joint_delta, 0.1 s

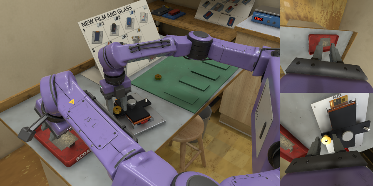R joints 97 7 93 59 -46 -119 -43, 588 -13 60, 0 0 -100, -71 -71 0, 41. L joints 118 44 72 77 -53 -78 -59, 672 237 158, 46 -20 -86, 79 -34 50, 26. Torso joints 681. Base. Camera 287 637 654, 25 -76 -59, -95 -31 0

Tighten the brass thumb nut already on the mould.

R465496562501468451205500 L500500500500500499500500
